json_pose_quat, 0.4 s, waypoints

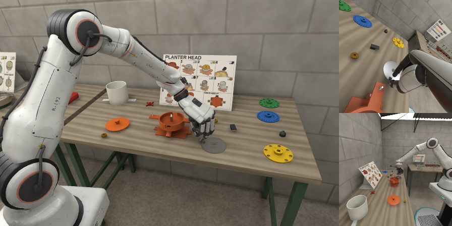R 531 -407 47, 0 0 -100, -33 -94 0, 3, tips 21 49 177, 22 84 178, 9 62 105, -14 57 94, -31 55 84. Base. Camera -239 -410 627, 84 15 -52, 13 -99 -7
{"arm": {"position": [0.531, -0.407, 0.047], "rotation": [0.000, -0.986, 0.169, 0.001], "gripper": 0.003, "thumb": [0.021, 0.049, 0.177], "index": [0.022, 0.084, 0.178], "middle": [0.009, 0.062, 0.105], "ring": [-0.014, 0.057, 0.094], "little": [-0.031, 0.055, 0.084]}, "base": [0.000, 0.000, 0.000]}

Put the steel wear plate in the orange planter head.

{"arm": {"position": [0.531, -0.405, 0.043], "thumb": [0.021, 0.048, 0.177], "ring": [-0.014, 0.057, 0.093], "little": [-0.030, 0.055, 0.084]}}
